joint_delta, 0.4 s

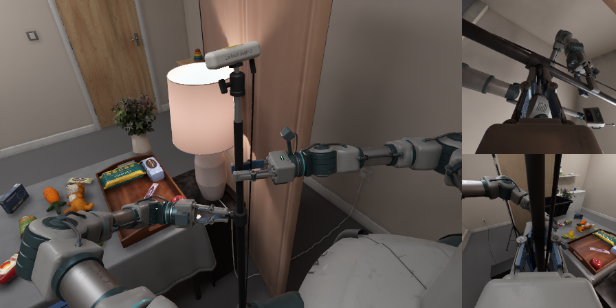R joints 82 45 -91 121 15 7 -113, 424 61 1285, 14 99 0, 99 -14 0, 19. L joints 88 41 -125 80 15 77 -11, 441 104 1127, -37 -93 0, 42 -16 90, 9. Torso joints 518. Base. Camera -62 214 1702, 78 -22 -58, -29 -96 -4

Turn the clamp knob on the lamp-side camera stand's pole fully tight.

R546502498506511498533481 L498499500498498496497491 B500500500
